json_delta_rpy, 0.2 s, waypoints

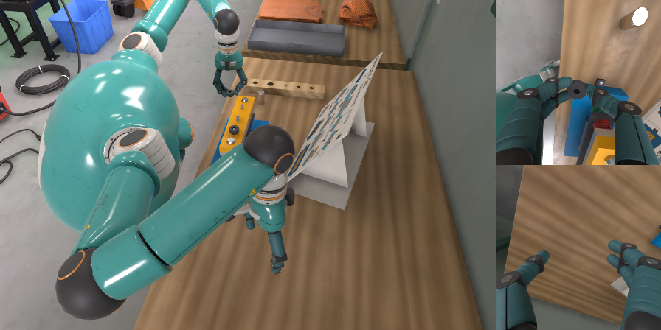R 285 -464 213, 0 -1 -100, -11 99 -1, 86, tips 0 -52 145, 12 51 147, -12 51 147. L 341 189 122, 0 0 -100, 95 -30 0, 17, tips 0 17 145, 12 -16 146, -12 -18 147. Base. Camera 178 -807 784, 15 69 -71, 97 -23 -1

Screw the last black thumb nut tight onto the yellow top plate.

{"right": {"position": {"x": -0.5, "y": -1.1, "z": -0.5}, "rotation": {"roll": 0.1, "pitch": 0.1, "yaw": 0.4}, "grip": 0.69, "thumb": {"thumb_x": 0.0, "thumb_y": -0.2, "thumb_z": 0.0}, "index": {"index_x": 0.0, "index_y": 0.4, "index_z": 0.0}, "middle": {"middle_x": 0.0, "middle_y": 0.3, "middle_z": 0.0}}, "left": {"position": {"x": -15.8, "y": -68.2, "z": 80.0}, "rotation": {"roll": -0.8, "pitch": 0.2, "yaw": 41.3}, "grip": 0.02, "thumb": {"thumb_x": 0.0, "thumb_y": -31.0, "thumb_z": -17.0}, "index": {"index_x": 0.0, "index_y": 24.0, "index_z": -11.0}, "middle": {"middle_x": 0.0, "middle_y": 27.0, "middle_z": -12.0}}, "base": {"forward": -0.1, "left": -0.1, "turn_left": 0.0}}
